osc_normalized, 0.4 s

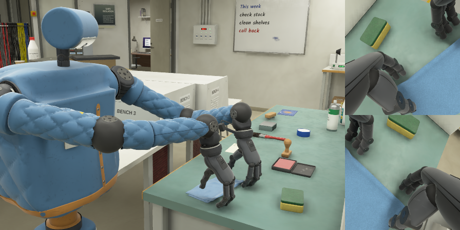R 516 166 893, -40 5 -92, 92 0 -40, 62, tips 17 8 124, 27 86 126, 6 87 126, -16 84 123. L 535 325 892, -39 5 -92, -89 22 39, 60, tips 17 -9 124, 27 -84 126, 6 -87 126, -16 -84 122. Camera 919 -727 1388, -51 82 -25, 85 53 0

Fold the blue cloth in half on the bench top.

[0.052, -0.012, 0.095, -0.017, -0.105, 0.000, -0.52, 0.000, 0.000, 0.000, 0.003, 0.020, -0.002, 0.000, 0.010, -0.002, -0.004, 0.027, -0.006, 0.053, 0.000, 0.099, -0.008, -0.101, 0.000, -0.52, 0.000, 0.000, 0.000, 0.002, -0.017, 0.004, 0.000, -0.009, 0.001, -0.006, -0.028, -0.006]
